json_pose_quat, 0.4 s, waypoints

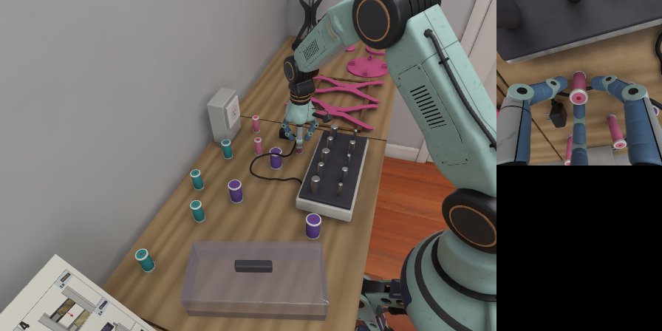R 391 -314 54, 0 0 -100, 70 71 0, 36, tips 0 -26 147, 23 13 147, -23 13 147. Base. Camera 184 463 716, 33 -64 -69, -92 -38 -9
{"arm": {"position": [0.391, -0.314, 0.054], "rotation": [0.000, 0.379, 0.926, -0.001], "gripper": 0.036, "thumb": [0.000, -0.026, 0.147], "index": [0.023, 0.013, 0.147], "middle": [-0.023, 0.013, 0.147]}, "base": [0.000, 0.000, 0.000]}

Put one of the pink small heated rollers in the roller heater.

{"arm": {"position": [0.391, -0.314, 0.055], "rotation": [-0.003, 0.377, 0.926, 0.000], "gripper": 0.023, "thumb": [0.000, -0.018, 0.146], "index": [0.016, 0.009, 0.147], "middle": [-0.016, 0.009, 0.147]}}
